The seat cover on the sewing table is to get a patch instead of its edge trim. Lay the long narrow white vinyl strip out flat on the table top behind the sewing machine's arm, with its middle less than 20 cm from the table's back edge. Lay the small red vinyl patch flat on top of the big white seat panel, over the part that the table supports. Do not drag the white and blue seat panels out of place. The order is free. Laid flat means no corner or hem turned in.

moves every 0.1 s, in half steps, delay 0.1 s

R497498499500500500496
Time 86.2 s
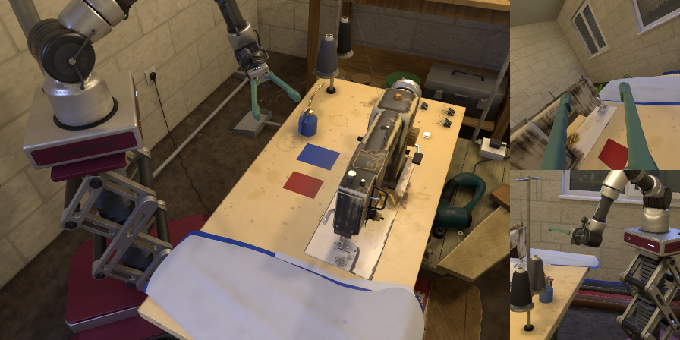C544 R506645458529508405407527474096e446562522

R499502498501496502500
R502508499505490507490
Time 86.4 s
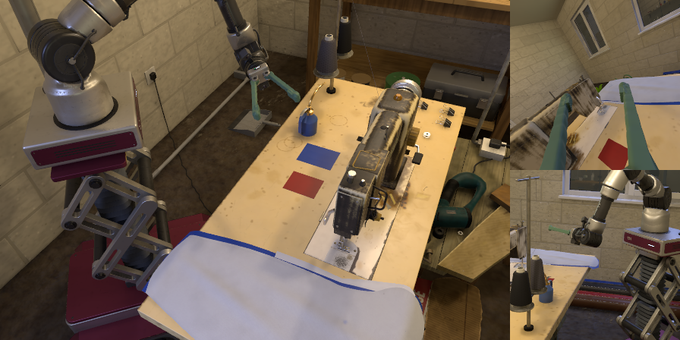C544 R506646458530508405408527473092e446562522

R504516501507484512500
R506524500508478516492
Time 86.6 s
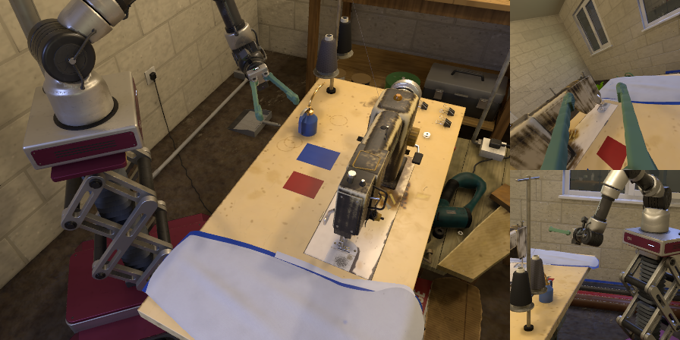C544 R507647458535512407408524468085e445560521

R511534500511474517500
R511538502511472519492
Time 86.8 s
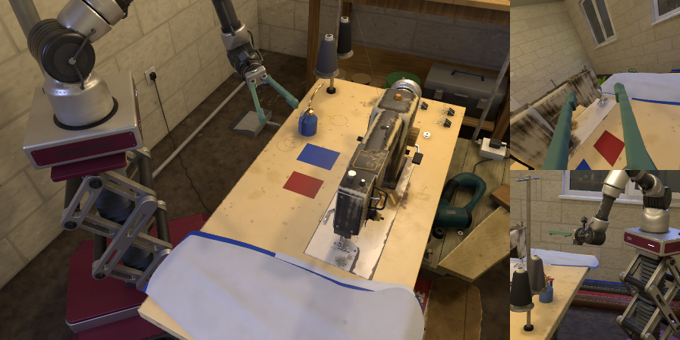C544 R508651458543517411410519460077e445559520

R511542500512472521500
R509546501511472519493
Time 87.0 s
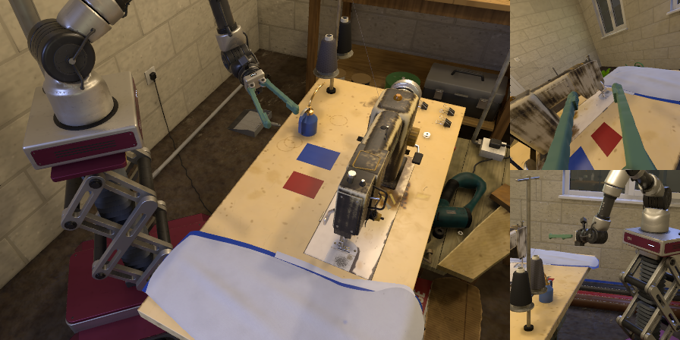C544 R510656459550525417414513451069e445558519

R509550501511472519500
R509554501512472521492
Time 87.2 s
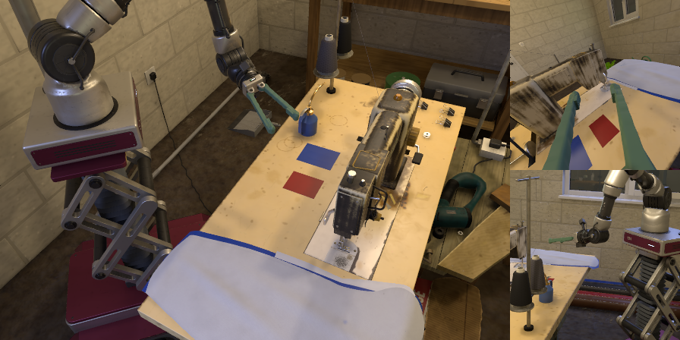C544 R511662459557531424418510443062e446558518

R509560501512472521500
R509564501511472519492
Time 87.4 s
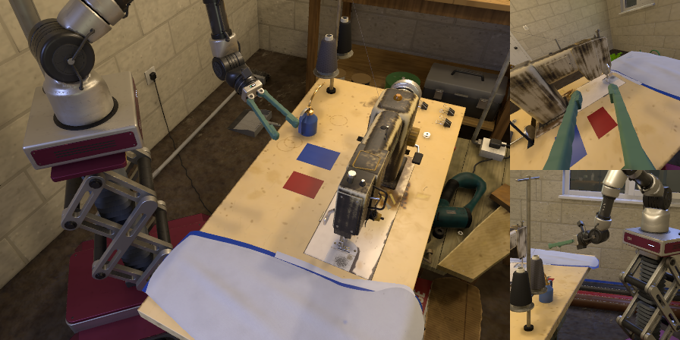C544 R512668459562539432424506435054e448558516

R509568501511472519500
R509570501512472521493
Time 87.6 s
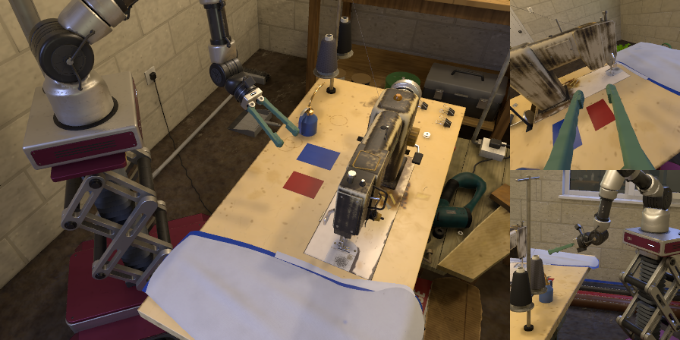C544 R514676460565546440431503428046e451561513

R506576500512472521500
R506582500512472521496
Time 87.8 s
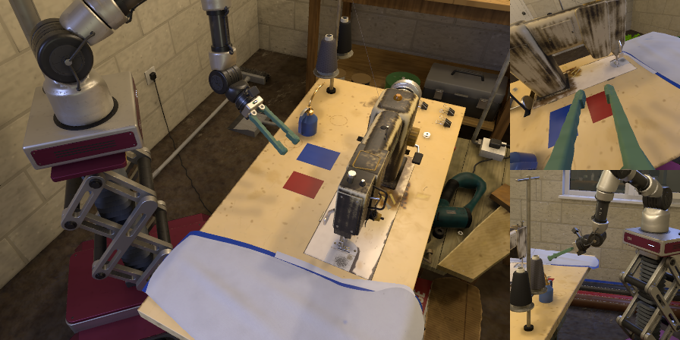C544 R515684460567554448438501421039e455564509

R506574500511476517500
R504554501509480512500
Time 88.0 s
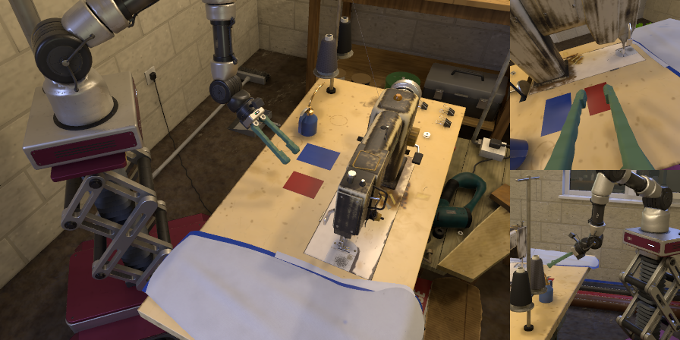C544 R516692460567560457446500416035e460568504

R500532500505488509500
R497512499
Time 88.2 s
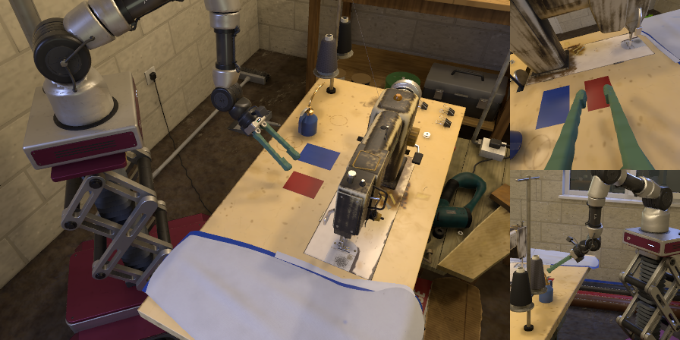C544 R517697460567563461450500413035e462569500

hold
hold
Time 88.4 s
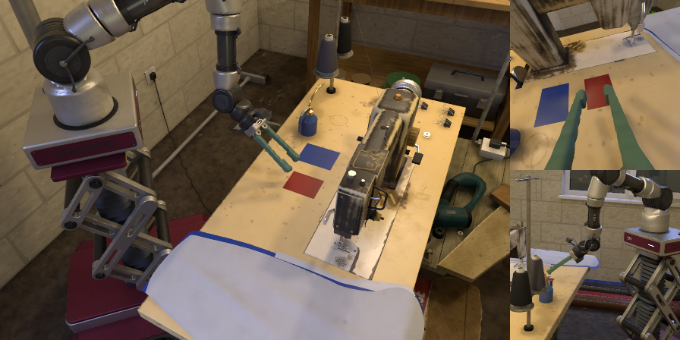C544 R516697461567563462450500413035e462570500

R497498499
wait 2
R495496498
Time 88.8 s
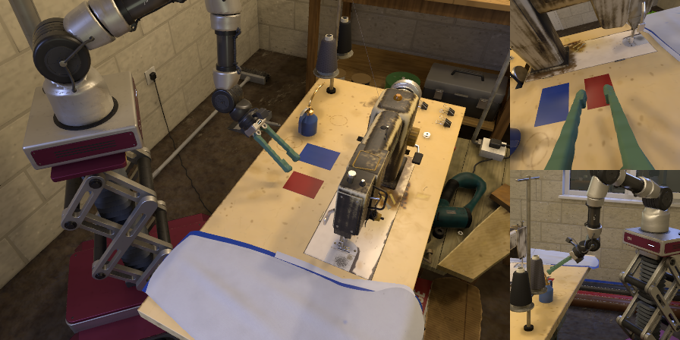C544 R516697461567563462451500413035e462569500

hold
hold
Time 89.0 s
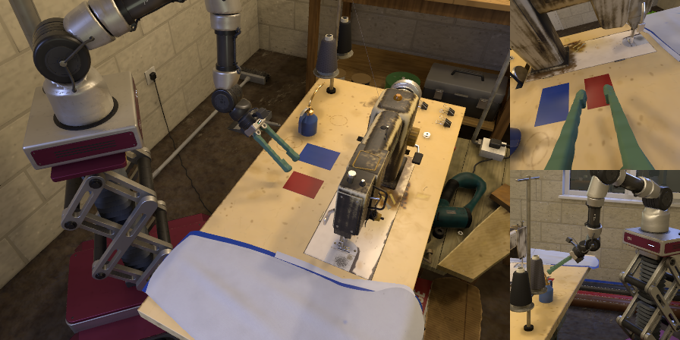C544 R516697461567563462451500413035e462569500

R500502494
R517516477500498500500
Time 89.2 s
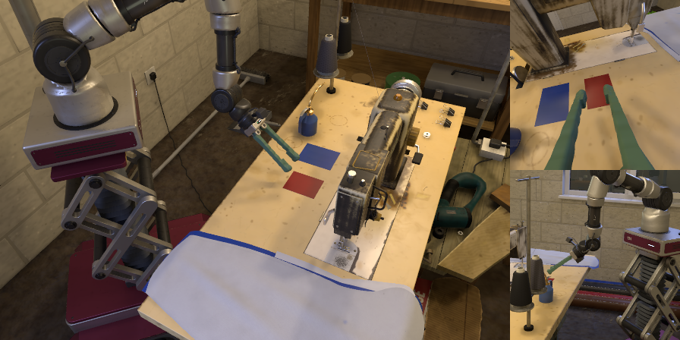C544 R516697460567563462451500413035e462569500

R533532462
R532542465
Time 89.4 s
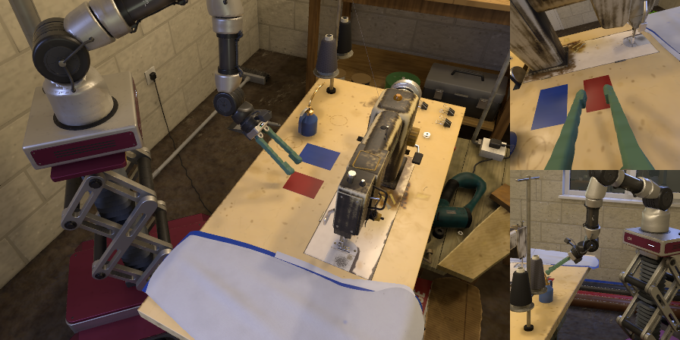C544 R520700457567564462451500413035e465573496

R520536480
R505520492
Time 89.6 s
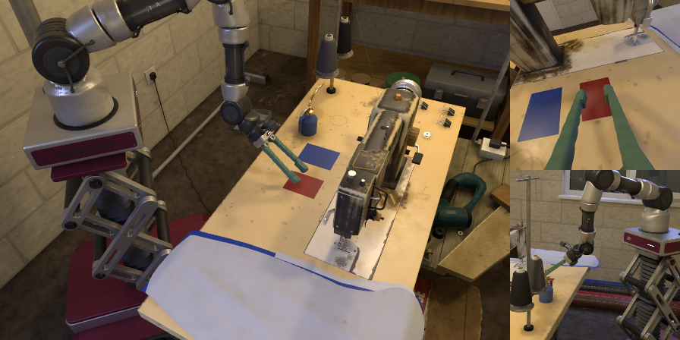C544 R523705454567563462451500413035e467578494

hold
hold
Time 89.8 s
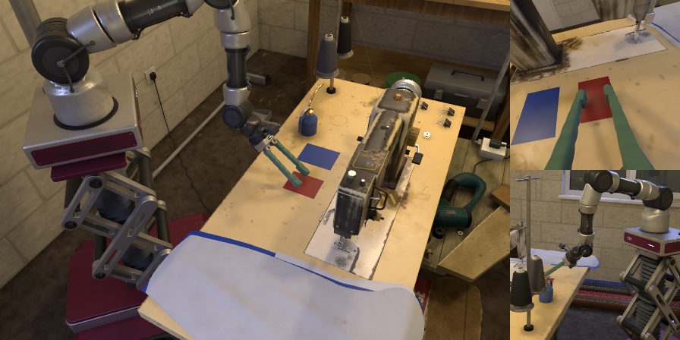C544 R523706454567563462451500413035e467579494

R497498499
hold
R497500499
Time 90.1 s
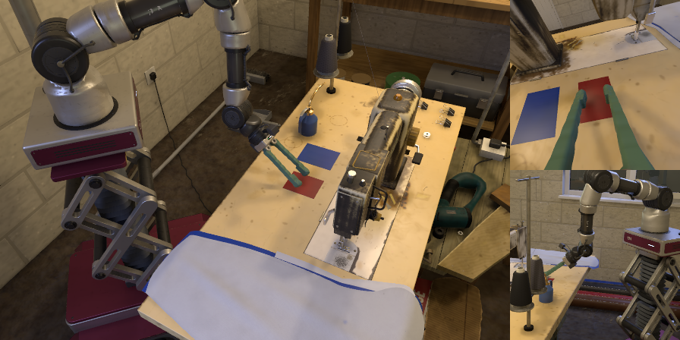C544 R523706454567563462451500413035e467578494

R497502499
R497502499
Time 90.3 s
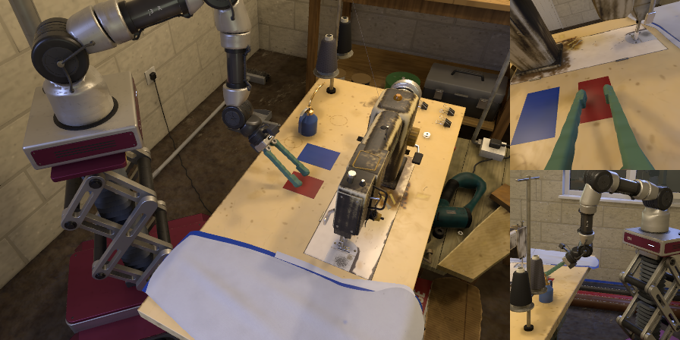C544 R523706454567564462451500413035e467579494

R497502497
hold
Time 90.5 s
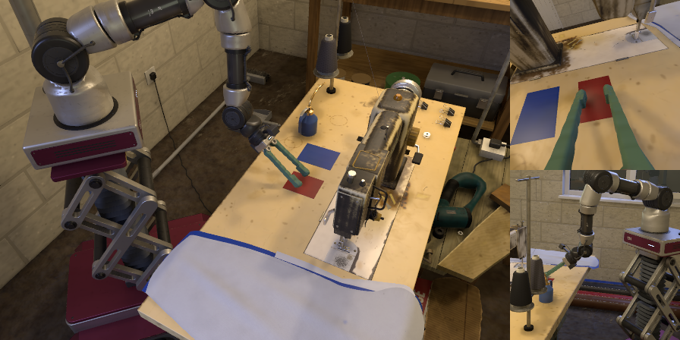C544 R524707454567563462451500413035e467579494

R497502497
R497502499
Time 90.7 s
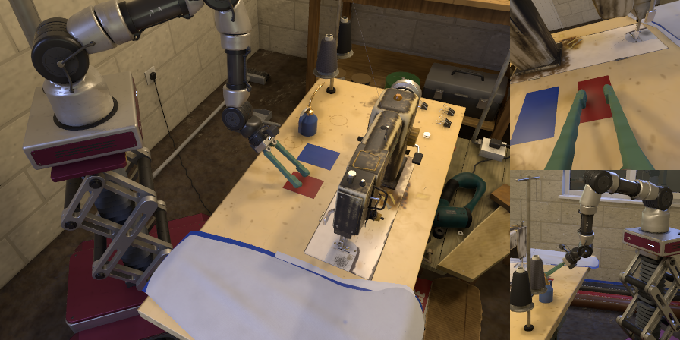C544 R523707454567563462451500413035e467580494

hold
R497500499
